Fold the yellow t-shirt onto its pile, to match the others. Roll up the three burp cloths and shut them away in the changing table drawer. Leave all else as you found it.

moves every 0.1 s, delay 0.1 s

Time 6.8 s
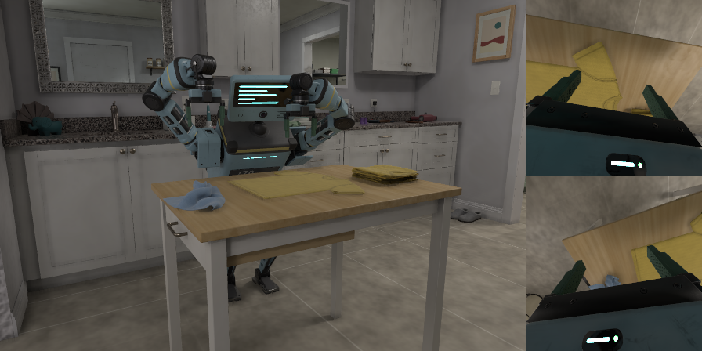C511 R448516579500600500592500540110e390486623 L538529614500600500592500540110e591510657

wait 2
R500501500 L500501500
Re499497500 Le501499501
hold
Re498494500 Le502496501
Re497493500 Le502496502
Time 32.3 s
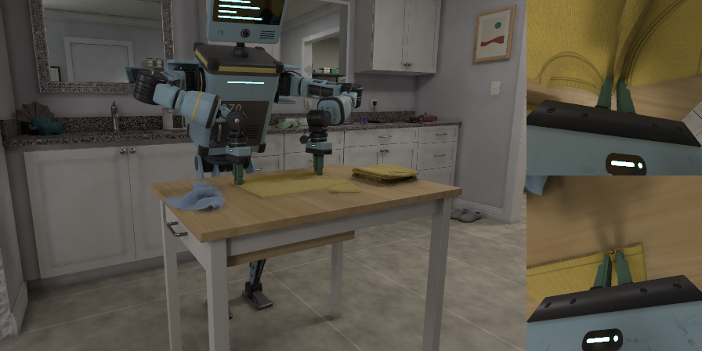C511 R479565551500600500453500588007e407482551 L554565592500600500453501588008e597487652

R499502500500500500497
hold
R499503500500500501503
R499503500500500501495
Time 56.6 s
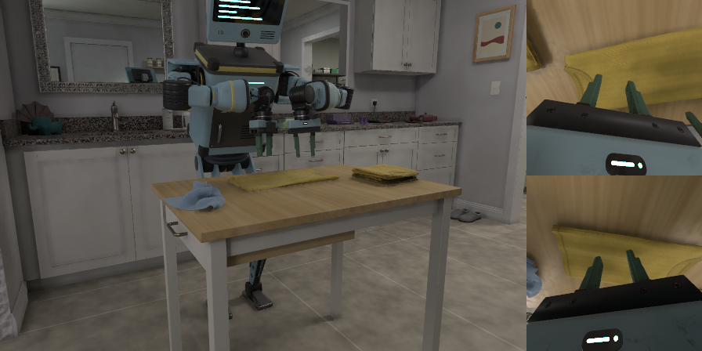C511 R504544578502600493568504573043e431488553 L538544566505600495401504484043e580490631

R516501506503514500500 L491502478502486502500
R515501505503514500504 L491501480501486502500
R513502504503513500500 L492502482501487502500
R512502504503511500500 L493502484501489502500
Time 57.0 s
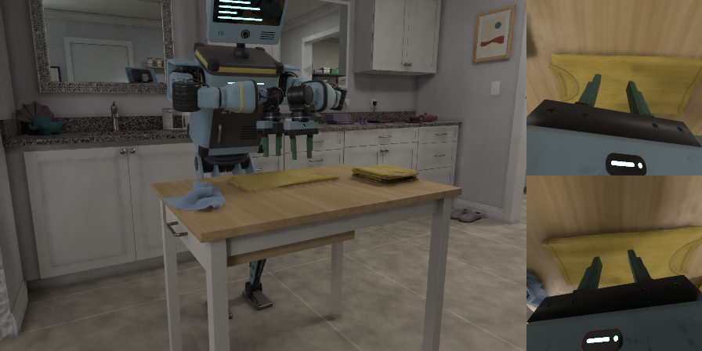C511 R511545580500600497582502558047e438490555 L534545557502600498407502463046e571490625

R510501503503510500500 L494501487501490502500
R508500503502508500500 L495501490501492502505
R504500502501505500500 L498501495501495501500
R501500501500501500504
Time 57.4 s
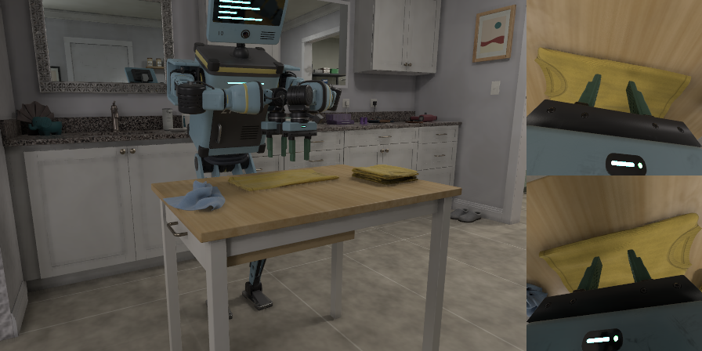C511 R514545581499600500588500548047e441491557 L532545552500600501412500452051e566490622

R500500499500500500500 L500500500500500500497
R500500500500500500497
hold
hold
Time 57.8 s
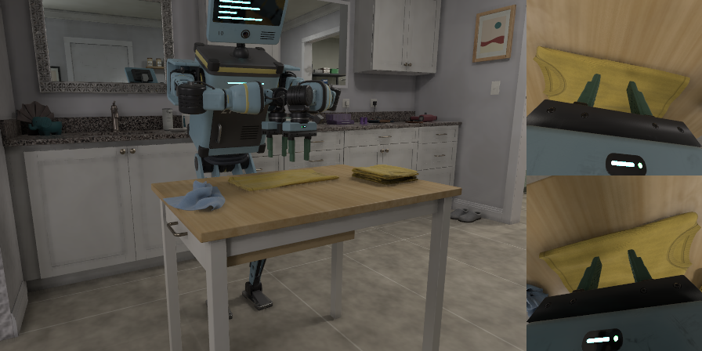C511 R514545581499600500588501547048e441491557 L532545552500600501412500452048e566490622

hold
R500504500 L500504500
R500509500 L499508500499500500504
R499512501500499500505 L498512500
R499512501 L498513500500499500500
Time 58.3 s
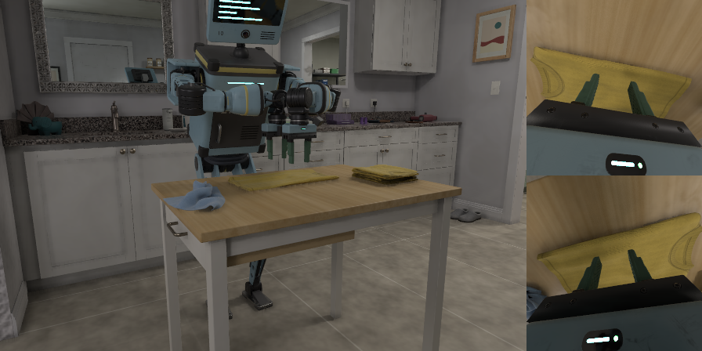C511 R514548582499600500588501548053e441493557 L532548552500600500412500452052e566492622

R499514501500499499497 L497515500
R498515501 L497515500
R498515501 L497515500
R499514501 L498514500500499500500
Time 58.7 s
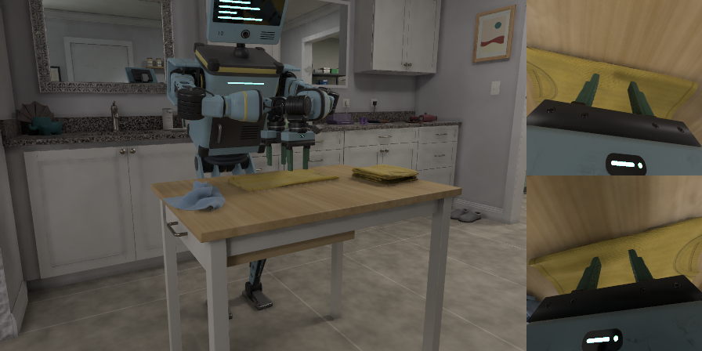C511 R513555582500600500587500549050e440497558 L531555552500600500413500451052e564495622

R500513501e501503502 L498512501
R500512501 L498511501
R500509501 L499510500
R499509500500500500505 L500510500
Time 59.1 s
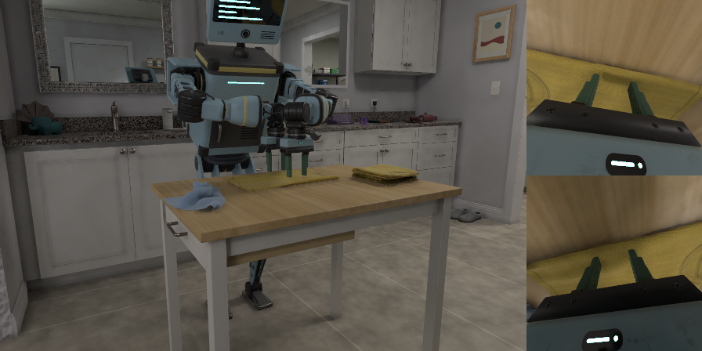C511 R513560583500600500587500549050e440498559 L530560553500600501413500451052e563497622

R500508499 L500508499
R500508500500500500497 L500507499
R500508500 L500507500
R500507500 L500507500
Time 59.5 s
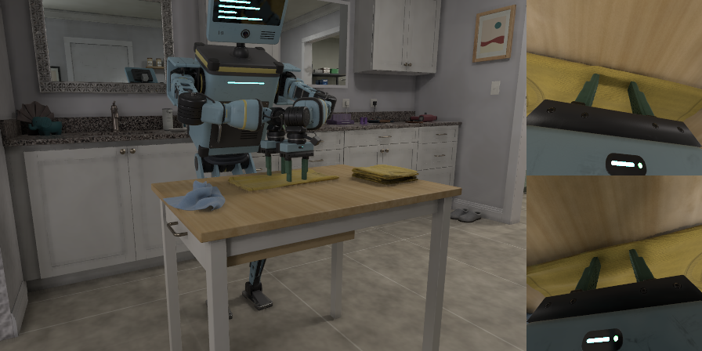C511 R513564582500600500587500549052e440500559 L530564552500600500413500451052e562499622

R500505500 L500505500
R500503500 L500503500
R500503500
L500502500
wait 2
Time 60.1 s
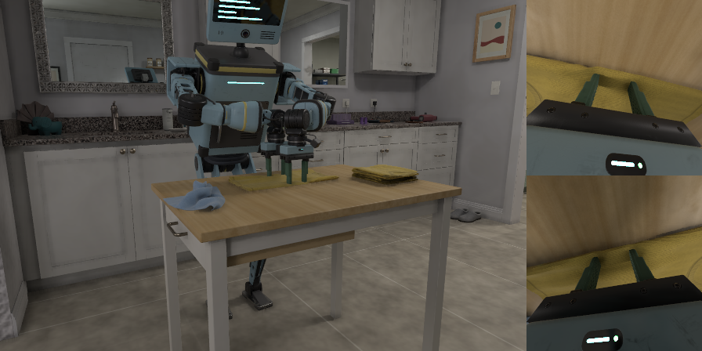C511 R513564582500600500587500549052e440501559 L530565552500600500413500451052e561499622

R500503500500500500493 L500502500500500500493
hold
hold
hold
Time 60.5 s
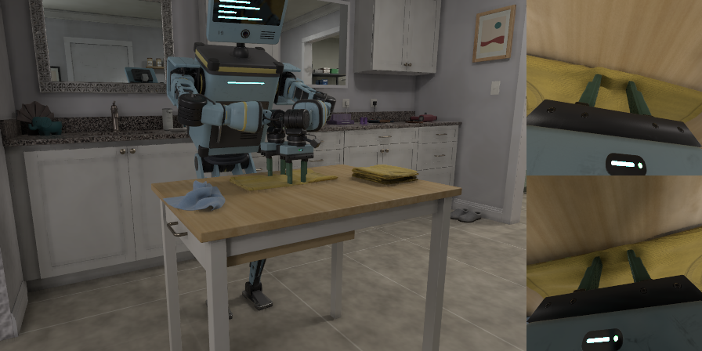C511 R513565582500600500587500549046e440501560 L530565552500600500413500451045e561499622

R500502500500500501493 L500502500500500500493
hold
hold
hold
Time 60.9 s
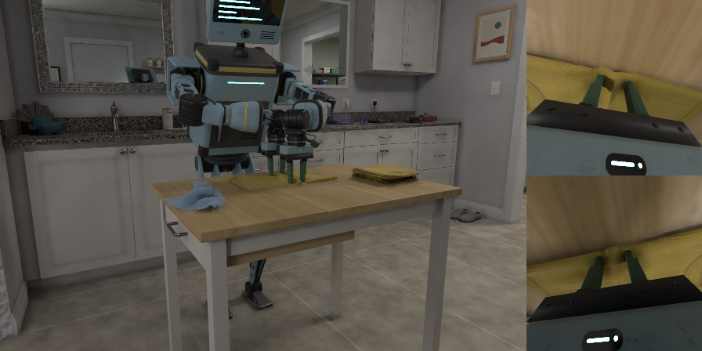C511 R513565582500600500587500549039e440501560 L530565552500600500413500451039e561499622

R499502499500500500493 L500502500500500500494
hold
L501502500500500500497
hold
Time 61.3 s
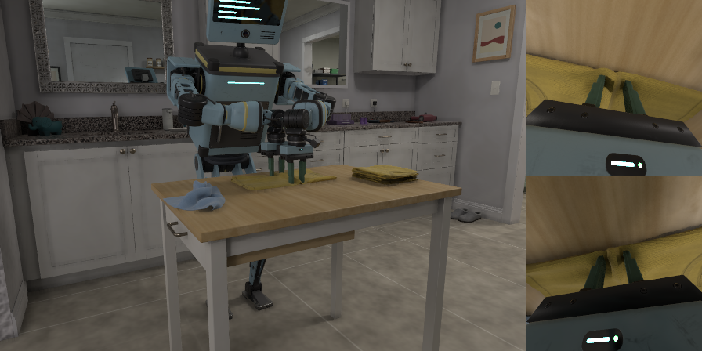C511 R513564582500600500587500549032e440501560 L530565552500600500413500451031e561499622

R499503500500500500494 L500502500500500500495
hold
hold
R500502499501500500497
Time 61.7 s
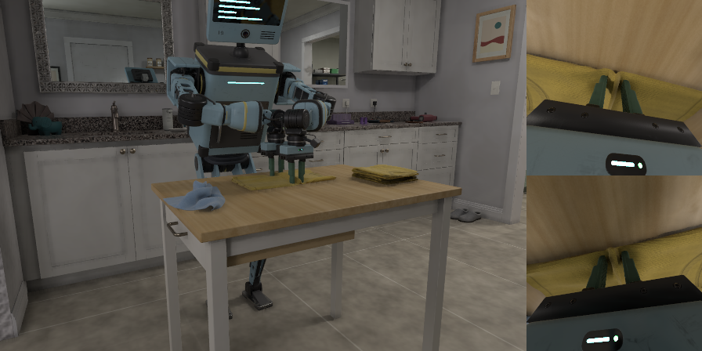C511 R513565582500600500587500549027e440501560 L530565552500600500413500451026e561499622

R500502500501500500492 L500502500501500500493
R499503500500500501500
L501503500500500500500
hold
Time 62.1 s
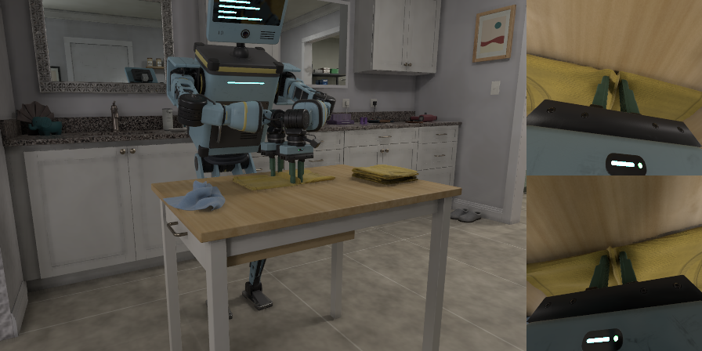C511 R513564583500600500587500549020e440501560 L530565552500600500413500451020e561499622

R499503499500500500500
R499503499500500500493 L500502500500500500493
hold
R500503500
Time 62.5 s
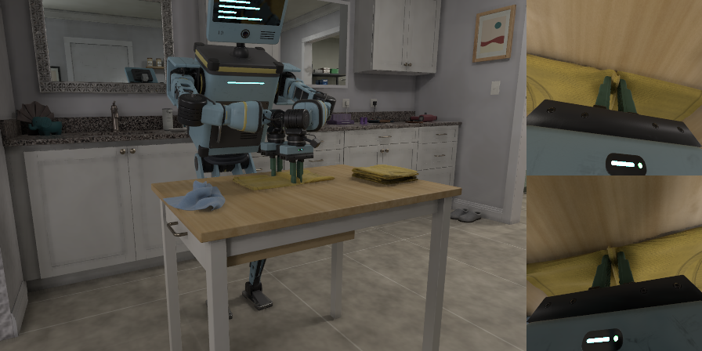C511 R513564582500600500587500549014e440501560 L530565552500600500413500451013e561499622

R500503500500500500494 L501503500500500500495
hold
hold
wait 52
R499499499 L500499500
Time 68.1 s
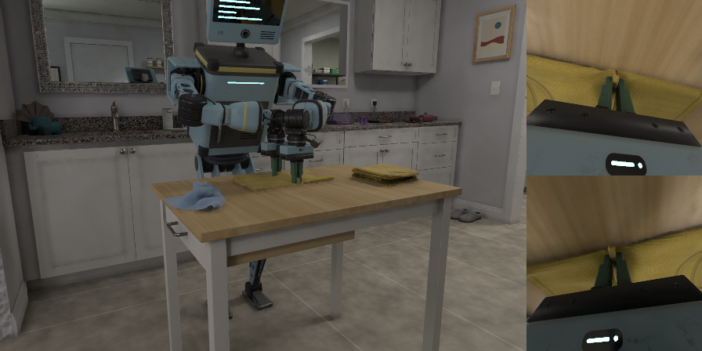C511 R513564583500600500587500549009e440501560 L530565552500600500413500451009e561499622

R499496499 L500495500
R500492499 L500492500
R500489500 L500489500
R500487501 L500487500
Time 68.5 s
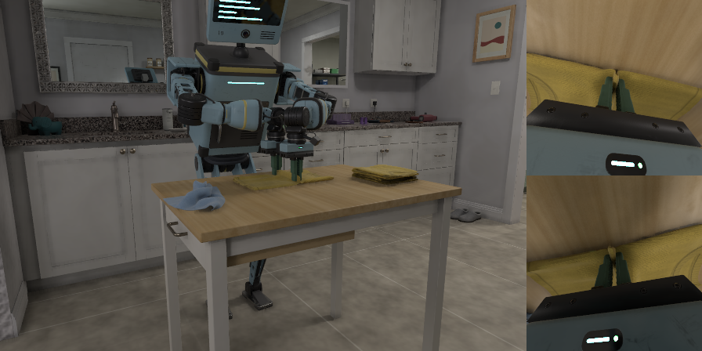C511 R513561582500600500587500549008e440499559 L530561553500600500413500451009e562498622

R500487500 L500486500
R500485500 L501485500
R500484500 L501484500
R501482500e502488497 L500482500
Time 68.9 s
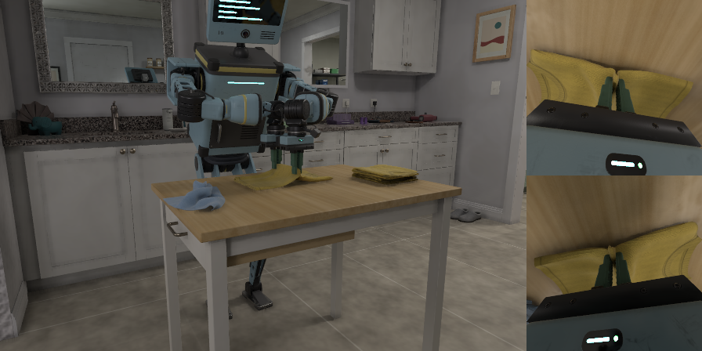C511 R513555582500600500587500549008e440497558 L530555552500600500413500451009e564495622

R500481500e502487496 L499481500
R499479500 L500479500
R499478501 L501478500
R500476500 L500476500
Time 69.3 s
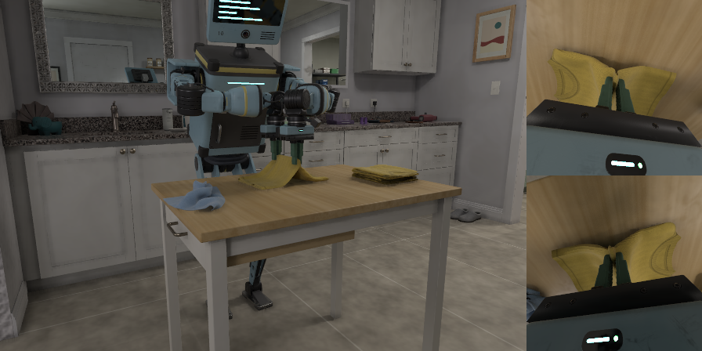C511 R513546582500600500587500549008e440491556 L530545552500600500413500451009e565491621

R501476500 L500476501
R500476501 L500476500
R500475501 L499475499
R500476500 L499476499
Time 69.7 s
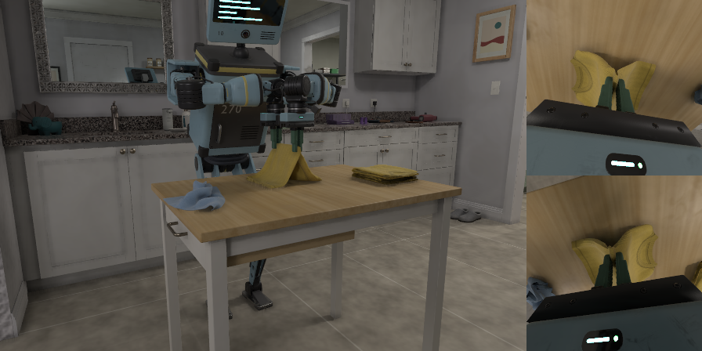C511 R513535583500600500587500549008e441486556 L530535552500600500413500451009e566485620

R501476500 L500476500
R501478500 L501477500
R500478500e502485499 L501478500
R500480499500500501500 L500480500
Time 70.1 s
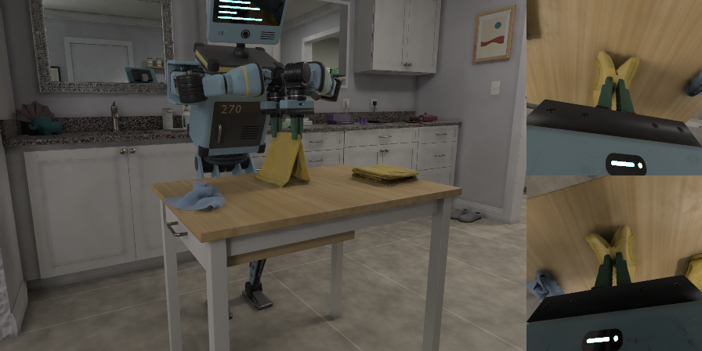C511 R513525583500600500587500549008e442481555 L530525552500600500413500451009e566480620

R500481499 L499482500
R500484500 L500484500
R500485500e499485499 L500485500
R500488500e499482499 L500488500
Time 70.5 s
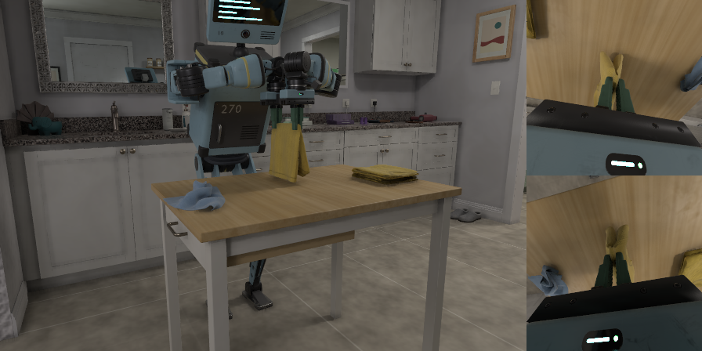C511 R513517582500600500587500549008e442475555 L530517552500600500413500451009e566476619

R500491500e498485499 L500491500
R500495500 L500495500
hold
hold
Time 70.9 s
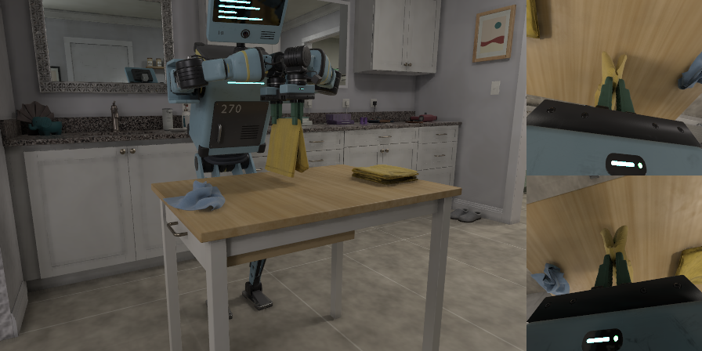C511 R513514582499600500587501549008e442471555 L530515552500600500413500451009e566474619

hold
hold
hold
hold
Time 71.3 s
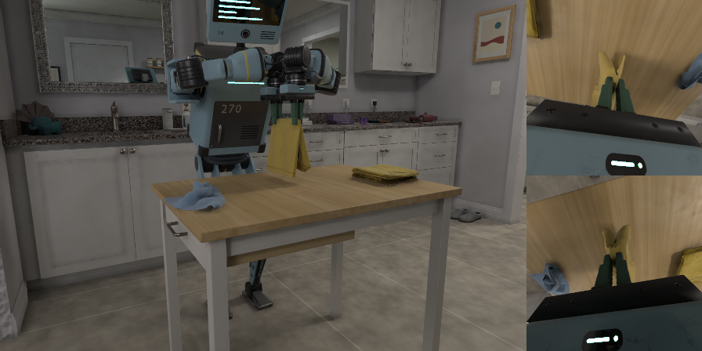C511 R513514582499600500587500549008e442471555 L530515552500600500413500451009e566474619

hold
hold
hold
hold
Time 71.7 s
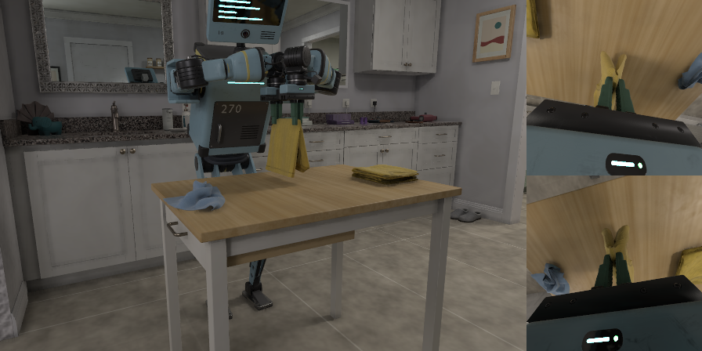C511 R513515582499600500587500549008e442471555 L530515552500600500413500451009e566474619

hold
hold
hold
hold
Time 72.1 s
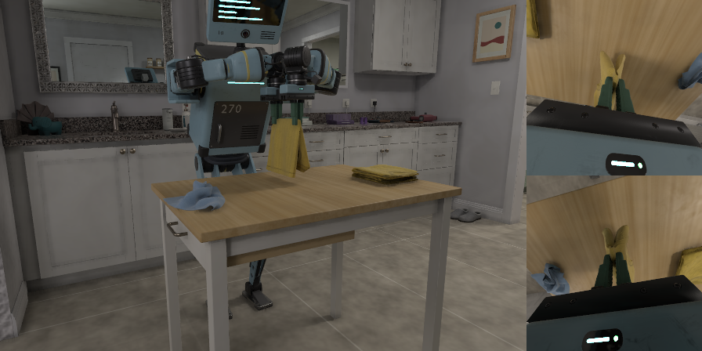C511 R513515582499600500587500549008e442471555 L530515552500600500413500451009e566474619

hold
hold
hold
hold
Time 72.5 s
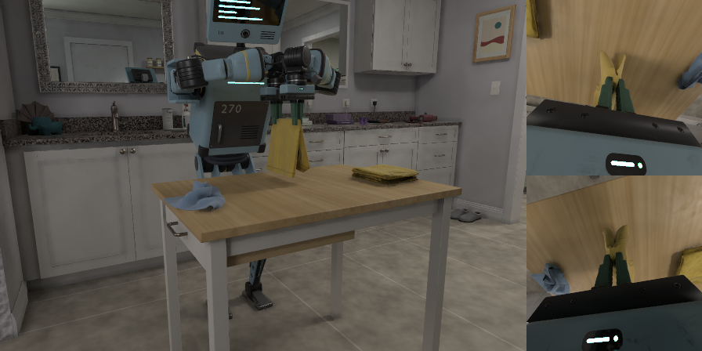C511 R513515582499600500587500549008e442471555 L530515552500600500413500451009e566474619

hold
hold
hold
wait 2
R498498498500496500500 L501499501500496500500
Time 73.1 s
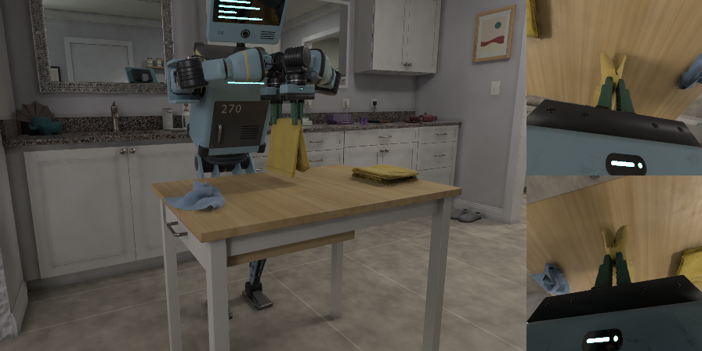C511 R513515582499600500587500549008e442471555 L530515552500600500413500451009e566474619

R495497497500492500500 L503498501500492500500
R494497496500489500500 L504497502500489500500
R494497495500489500500 L505496502500489500500
R493496494500488500500 L505496503500488500500
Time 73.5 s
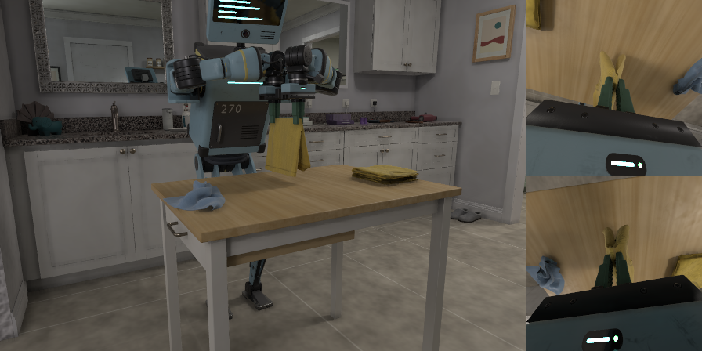C511 R511513581499600500579501561008e440471554 L532513553500600500421500439008e567474620

R492496493500487500500 L505496503500487500500e506491503
R492496493500487500500 L505496504500486500500e507487504
R493496492500486500500 L505495505500486500500e507491504
R493495491500484500500 L505495506501485500500
